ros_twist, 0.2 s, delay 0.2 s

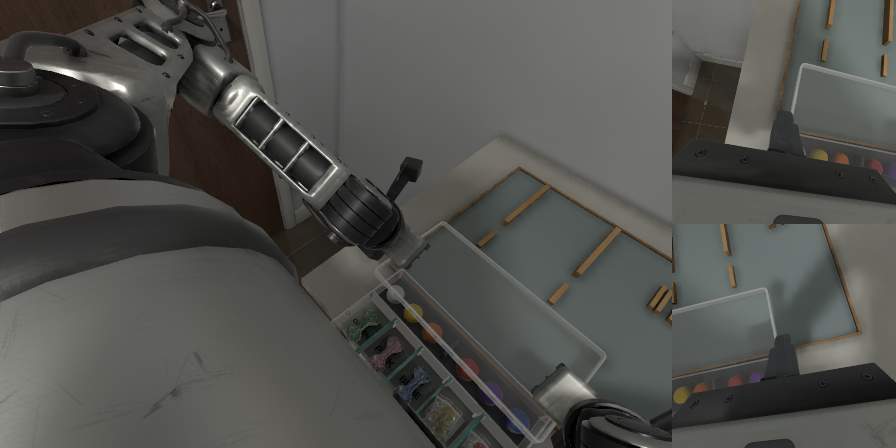R 358 -90 890, 57 -6 -82, -6 -100 3, 0. L 371 217 891, 57 0 -82, -3 -100 -2, 0. Base. Head 50 53. Camera 87 57 1337, 39 46 -80, 77 -64 0

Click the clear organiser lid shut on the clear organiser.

right_twist: {linear: {x: 0.000, y: 0.000, z: 0.000}, angular: {x: 0.00, y: 0.00, z: 0.00}}
right_gripper: {position: 0.000}
left_twist: {linear: {x: 0.000, y: 0.000, z: 0.000}, angular: {x: 0.00, y: 0.00, z: 0.00}}
left_gripper: {position: 0.000}
cmd_vel: {linear: {x: -0.013, y: 0.000}, angular: {z: 0.00}}
head: {pan: 0.00, tilt: 0.00}
